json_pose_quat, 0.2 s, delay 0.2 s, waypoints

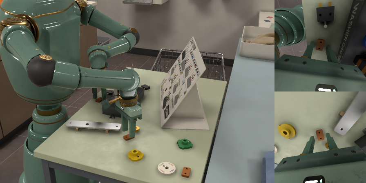R 515 -255 31, 0 0 -100, -77 64 0, 40. L 290 -7 18, 0 0 -100, 97 -26 0, 41. Base. Camera 814 -1149 662, -26 86 -44, 96 29 0
{"right": {"position": [0.515, -0.255, 0.031], "rotation": [0.000, 0.424, -0.905, 0.000], "gripper": 0.040}, "left": {"position": [0.290, -0.007, 0.018], "rotation": [0.001, -0.792, -0.610, 0.000], "gripper": 0.041}, "base": [0.000, 0.000, 0.000]}

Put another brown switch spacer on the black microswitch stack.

{"right": {"position": [0.515, -0.255, 0.032]}, "left": {"position": [0.290, -0.007, 0.016], "rotation": [0.001, -0.792, -0.611, 0.000]}}
